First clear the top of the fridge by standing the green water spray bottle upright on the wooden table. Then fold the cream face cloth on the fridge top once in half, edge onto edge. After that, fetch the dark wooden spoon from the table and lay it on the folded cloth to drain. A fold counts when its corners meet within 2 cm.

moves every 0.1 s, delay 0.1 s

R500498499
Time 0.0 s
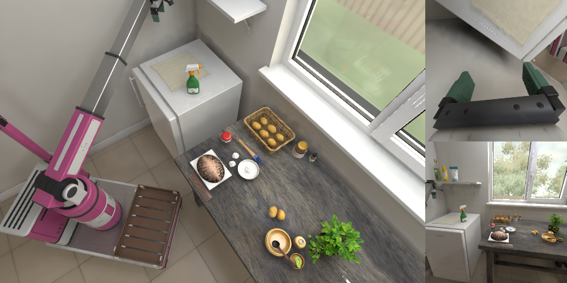C560 R420726604500600500482500402094e411685582

R501498497
R503498495
R506499490500499500500
R509500484500499500496
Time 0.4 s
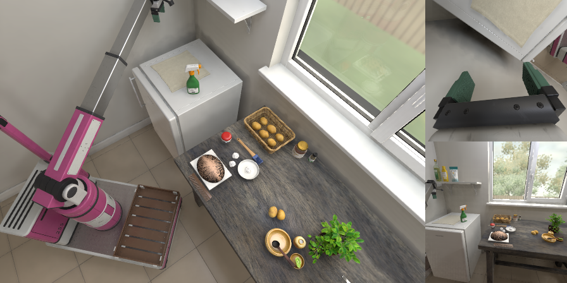C560 R421726603500600500482500402094e411685582

R514502476500499500500
R517504470500498500496
R520504465500497500500
R522503462500497500497
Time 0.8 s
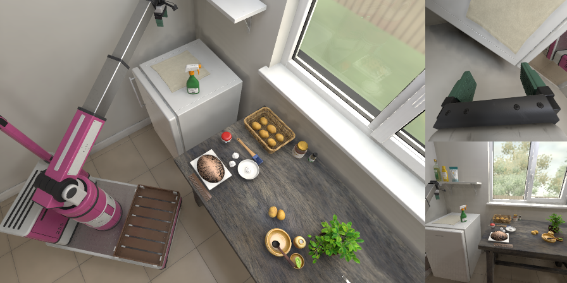C560 R428728591500600500485500401086e418687569

R525503459500498500500
R525503458500497500497
R525503458500497500500
R523503459500497500497
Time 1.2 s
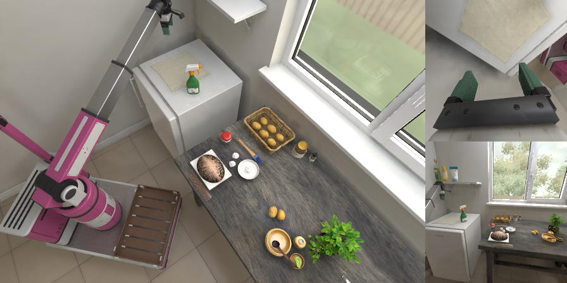C560 R437730575500600500489500401080e425689556

R524503459500498500500
R524503458500498500497
R524503457500497500500
R523503457500497500497
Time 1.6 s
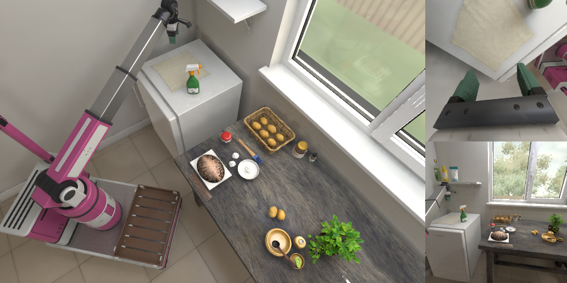C560 R447732557500600500493500400074e434691539

R523503458500497500500
R524504458500497500500
R525504459500497499500
R525503459500497499495
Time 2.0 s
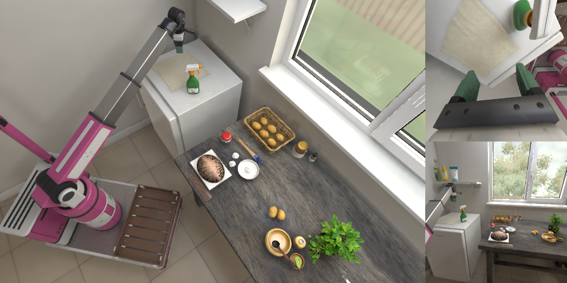C560 R459734537500600500498500400071e445695518

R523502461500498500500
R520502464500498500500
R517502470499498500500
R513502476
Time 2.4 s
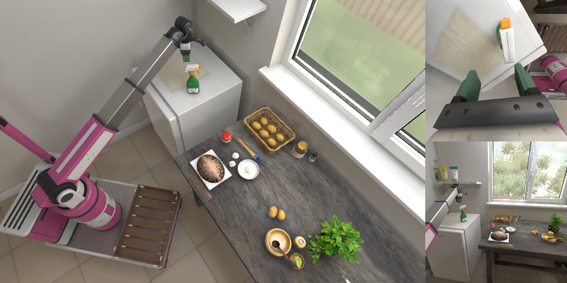C560 R468736522500600500501500400066e452696504

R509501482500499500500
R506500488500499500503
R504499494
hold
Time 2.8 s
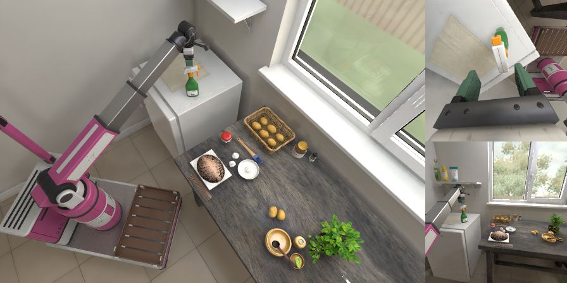C560 R471737517500600500503500400069e455697499

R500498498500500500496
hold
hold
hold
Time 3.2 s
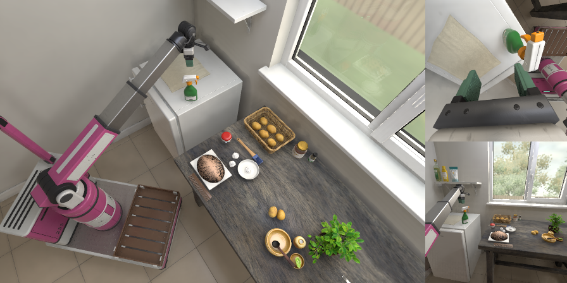C560 R471737516500600500503500400065e455697499

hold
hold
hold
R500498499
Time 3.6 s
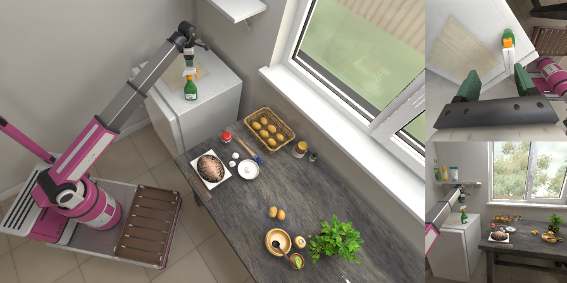C560 R471737516500600500503500400065e455697499

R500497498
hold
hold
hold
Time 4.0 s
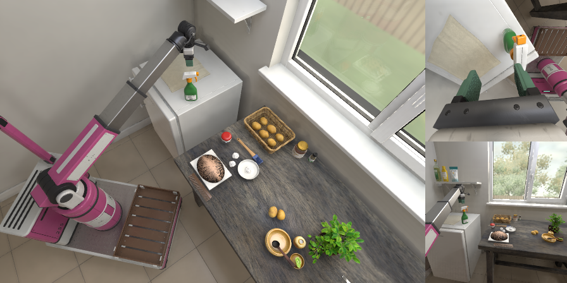C560 R471736516500600500503500400065e455697499

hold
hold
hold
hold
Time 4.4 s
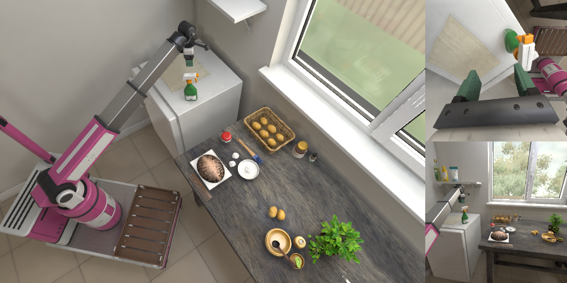C560 R471736516500600500503500400065e455697499

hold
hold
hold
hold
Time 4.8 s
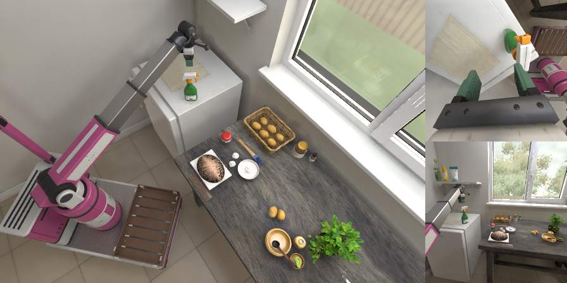C560 R471736516500600500503500400065e455697499

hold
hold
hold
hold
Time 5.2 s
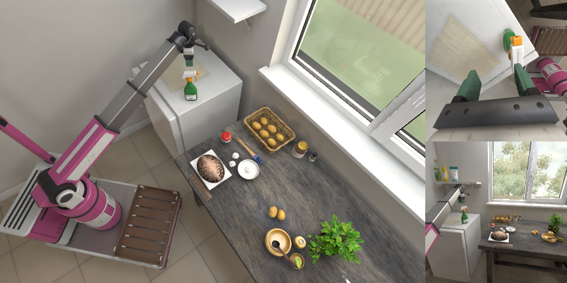C560 R471736516500600500503500400065e455697499

R500500495
R499502490
R497504485
R496506482
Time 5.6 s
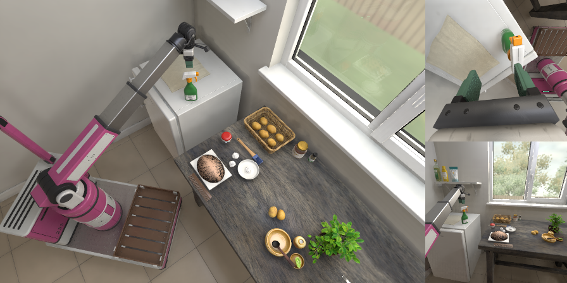C560 R470738513500600500502500400065e454698496

R495507480
R496506480
R498505484
R499503489
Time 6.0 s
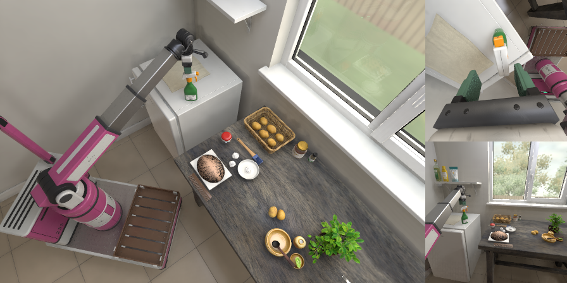C560 R468741505500600500503500400065e452701488

R500501494
hold
hold
hold
R500503498500499500503
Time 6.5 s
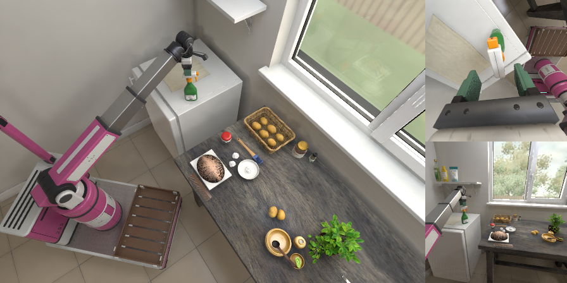C560 R468742504500600500503500400065e452702487

R500508498500499500495
R500514498
R500518498500500500489
R500519498
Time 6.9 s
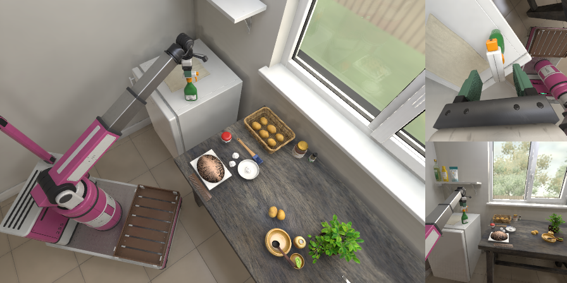C560 R468745503500600500503500400060e452705487

R500517499
R500513500
R500509500
R500504500
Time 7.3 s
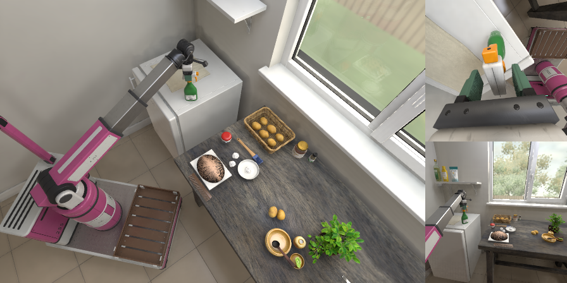C560 R468754504500600500503500400057e451714487

R500501499501500500503
hold
R500498499500500500496
hold
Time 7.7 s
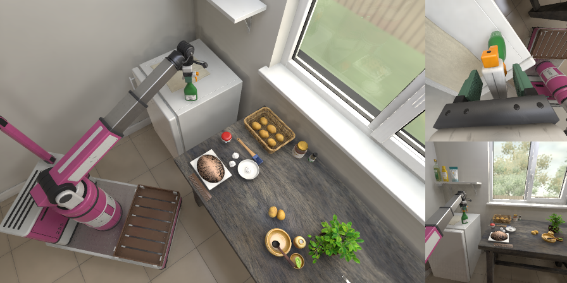C560 R468755504500600500503500400060e451714487

hold
hold
hold
R501499499500500500492
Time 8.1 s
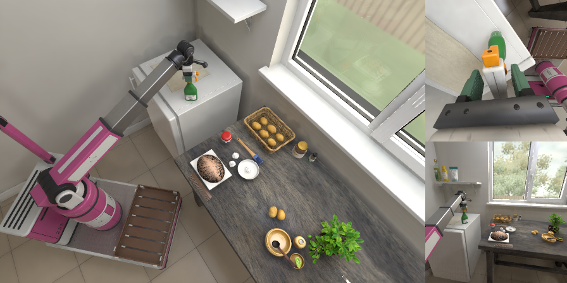C560 R468755504500600500503500400054e451714487

hold
R500498499500500500492
hold
R500499498500500500492
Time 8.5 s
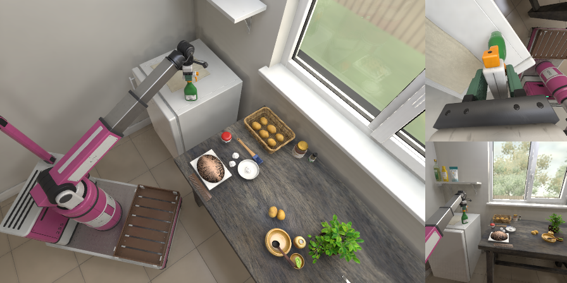C560 R468755504500600500503500400038e451714487

hold
R500499499500500500492
hold
R500498499501500500492
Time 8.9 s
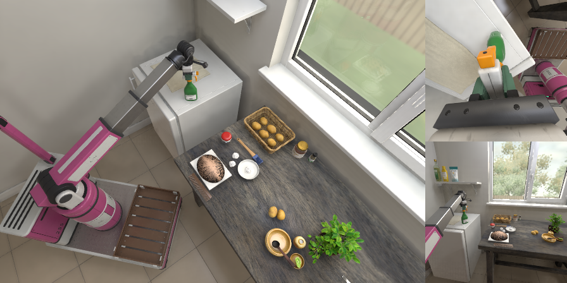C560 R468755503500600500503500400024e451714487

hold
hold
hold
R501496499
R501494499
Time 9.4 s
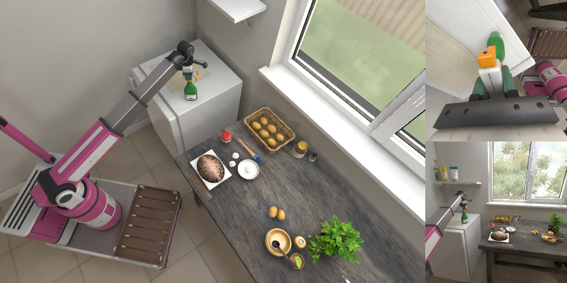C560 R468755504500600500503500400024e451714487

R501490499
R501486499
R501482498
R502477496500501500500
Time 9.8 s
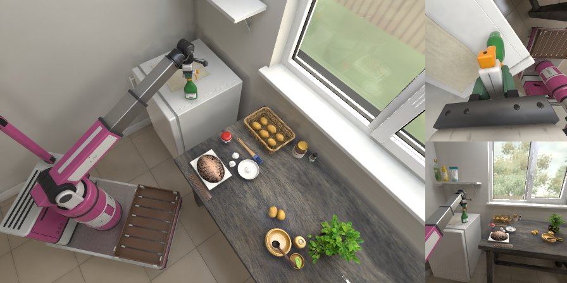C560 R468751504500600500503500400024e452712487

R505475492500502500500
R509477487500502500500
R515482481500503500500
R521485476500504500500
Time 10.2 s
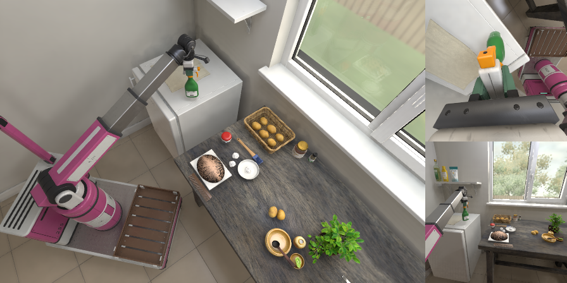C560 R471743499500600500501500400024e454704484

R525488471500504500500
R526490469500504500500
R527492467500505500500
R527494467500505499500
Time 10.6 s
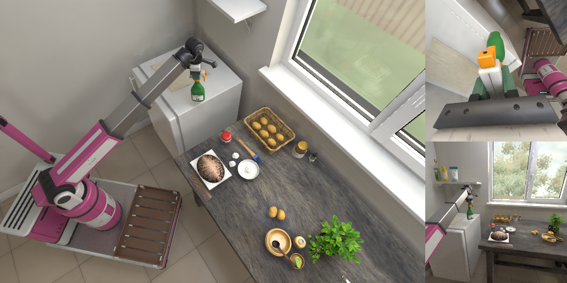C560 R484739485499600500493500400024e466699471

R528496466500505499500
R528497466500505500500
R528496466500505500500
R528495466500505500500
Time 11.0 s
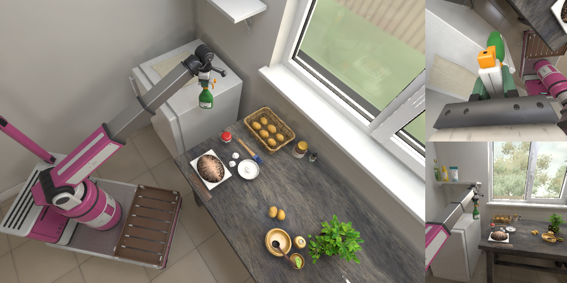C560 R494738473500600500486500401024e474699461

R529496466500505500500
R528497467500505500500
R528498468500505500500
R528498467500505500500
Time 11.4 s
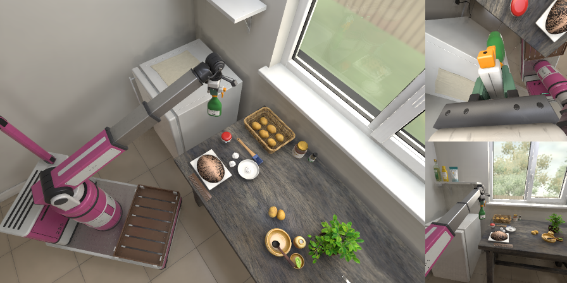C560 R507738458500600500479500402024e485699448

R529497467500505500500
R530497466500505500500
R530498467500505500500
R528498467500505500500
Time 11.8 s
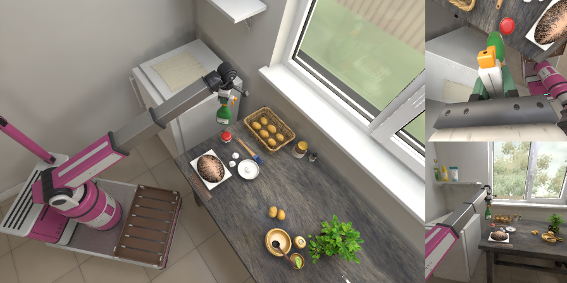C560 R521738442499600500471500404024e500699433

R528498467500505499500
R529498467500505499500
R530498467500505500500
R530498467500505500500
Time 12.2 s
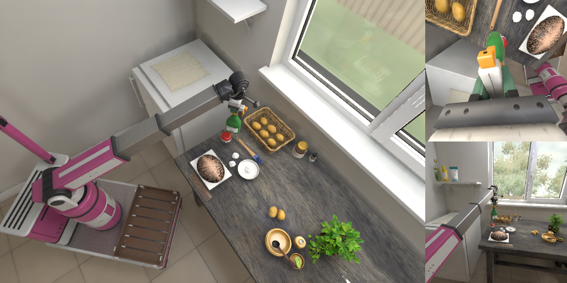C560 R534739428500600500463500407024e512699420

R529497468500505500500
R529497468500505500500
R529497468500505500500
R528496468499505500500
